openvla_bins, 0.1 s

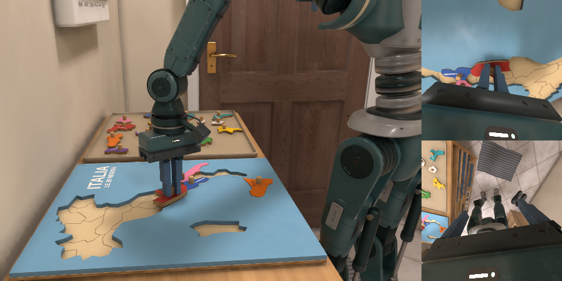R 381 -438 1266, 0 95 32, 81 -19 55, 110. L -78 95 767, 0 95 31, -83 18 -53, 11. Base. Camera 375, 0 -95 -32

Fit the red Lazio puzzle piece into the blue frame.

128 128 128 128 128 128 255 128 128 128 128 128 128 1 128 128 128
